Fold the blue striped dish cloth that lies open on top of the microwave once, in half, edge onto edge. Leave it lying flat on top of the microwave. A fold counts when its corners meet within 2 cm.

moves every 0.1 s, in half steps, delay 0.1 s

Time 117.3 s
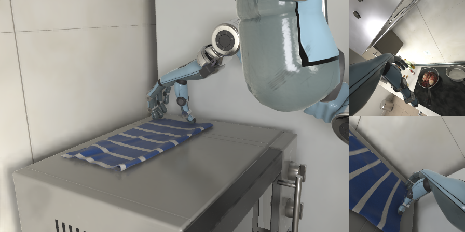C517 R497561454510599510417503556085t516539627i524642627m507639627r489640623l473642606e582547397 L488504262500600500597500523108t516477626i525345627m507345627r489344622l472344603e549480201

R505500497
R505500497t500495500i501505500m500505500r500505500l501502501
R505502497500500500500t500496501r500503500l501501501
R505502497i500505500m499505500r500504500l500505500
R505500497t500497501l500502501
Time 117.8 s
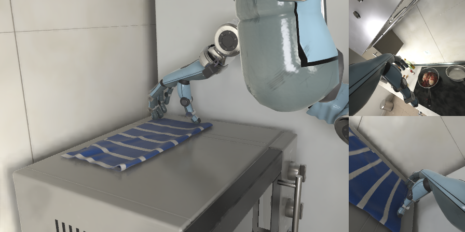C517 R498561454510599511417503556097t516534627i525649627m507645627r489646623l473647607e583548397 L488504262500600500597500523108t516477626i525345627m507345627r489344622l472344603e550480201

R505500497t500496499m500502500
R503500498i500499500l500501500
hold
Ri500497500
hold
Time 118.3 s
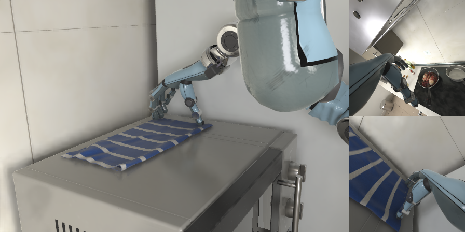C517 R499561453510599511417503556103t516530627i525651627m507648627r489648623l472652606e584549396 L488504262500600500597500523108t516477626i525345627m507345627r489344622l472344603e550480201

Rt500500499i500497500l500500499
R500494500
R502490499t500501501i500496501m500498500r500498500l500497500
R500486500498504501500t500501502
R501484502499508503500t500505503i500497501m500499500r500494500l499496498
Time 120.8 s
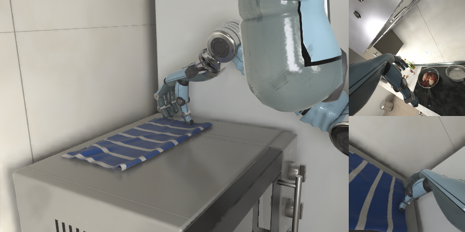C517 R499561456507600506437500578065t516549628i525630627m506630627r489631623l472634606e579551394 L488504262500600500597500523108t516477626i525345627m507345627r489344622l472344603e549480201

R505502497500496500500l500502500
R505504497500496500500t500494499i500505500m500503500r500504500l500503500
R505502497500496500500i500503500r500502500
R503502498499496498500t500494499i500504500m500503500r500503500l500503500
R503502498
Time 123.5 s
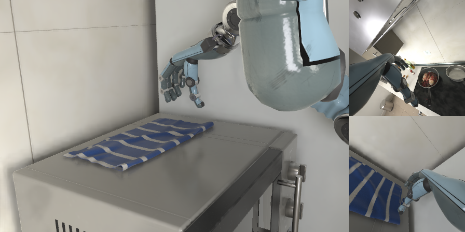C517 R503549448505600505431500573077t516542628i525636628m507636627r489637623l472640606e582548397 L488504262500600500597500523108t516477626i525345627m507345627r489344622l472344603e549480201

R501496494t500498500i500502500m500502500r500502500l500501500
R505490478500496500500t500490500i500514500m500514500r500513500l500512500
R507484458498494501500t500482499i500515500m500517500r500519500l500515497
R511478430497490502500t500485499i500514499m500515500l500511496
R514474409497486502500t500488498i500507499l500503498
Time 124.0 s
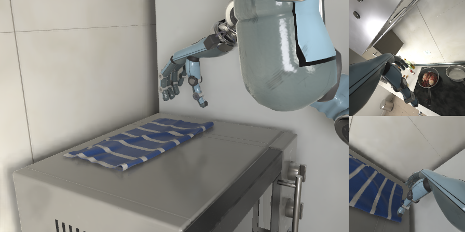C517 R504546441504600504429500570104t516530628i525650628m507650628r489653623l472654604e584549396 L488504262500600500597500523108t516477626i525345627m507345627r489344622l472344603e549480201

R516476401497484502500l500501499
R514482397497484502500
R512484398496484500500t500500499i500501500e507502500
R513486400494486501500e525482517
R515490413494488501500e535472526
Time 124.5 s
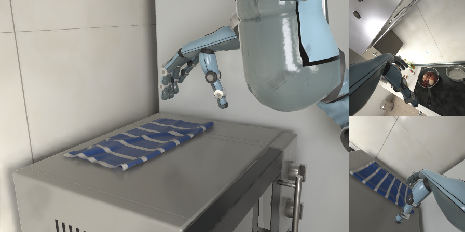C517 R507541414501600503420499560108t516524626i525655627m507655628r489656623l472656603e587551396 L488504262500600500597500523108t516477626i525345627m507345627r489344622l472344603e549480201

R512494429496488500500t500498500e530468526
R507496446496490500500e525470522
R503498463e518474517
R502500480497496499500e511484510
hold
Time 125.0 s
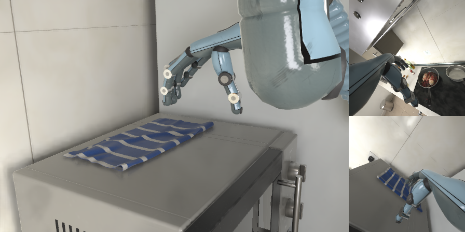C517 R509539399500600501416499554108t516523626i525655627m507655628r489656623l472656603e593544400 L488504262500600500597500523108t516477626i525345627m507345627r489344622l472344603e549480201

hold
hold
hold
hold
hold
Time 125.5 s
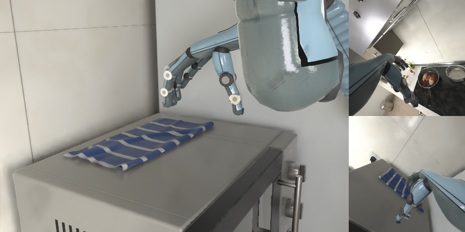C517 R509539398500600500415500553108t516523626i525655627m507655628r489656623l472656603e593544401 L488504262500600500597500523108t516477626i525345627m507345627r489344622l472344603e549480201

hold
hold
hold
hold
hold
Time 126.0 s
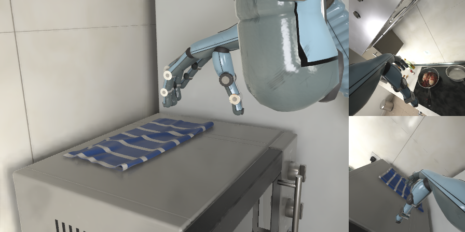C517 R509539398500600500415500553108t516523626i525655627m507655628r489656623l472656603e593544401 L488504262500600500597500523108t516477626i525345627m507345627r489344622l472344603e549480201

hold
hold
hold
hold
hold
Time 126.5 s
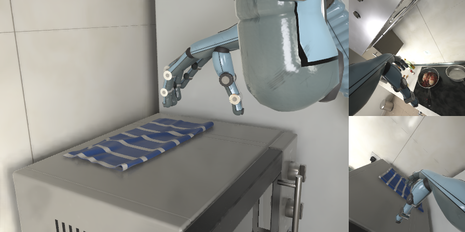C517 R509539398500600500415500553108t516523626i525655627m507655628r489656623l472656603e593544401 L488504262500600500597500523108t516477626i525345627m507345627r489344622l472344603e549480201

done
